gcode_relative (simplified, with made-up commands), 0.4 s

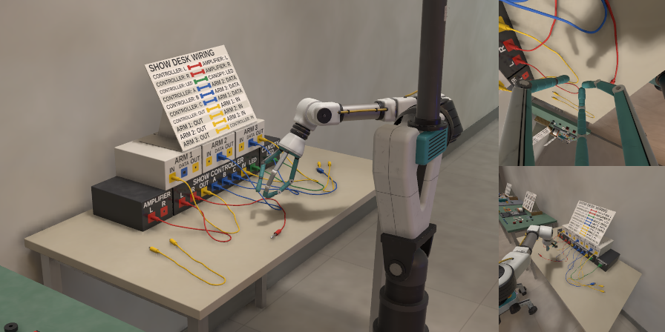R 545 -182 101, 22 50 -83, -96 26 -10, 20, tips 0 -36 199, 6 3 200, -6 4 199. Base. Camera -568 1484 940, 54 -76 -35, -81 -58 1

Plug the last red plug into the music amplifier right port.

G91 G1 X-50.0 Y21.1 Z-33.0 A-1.4 B-0.2 C14.5 S20.1
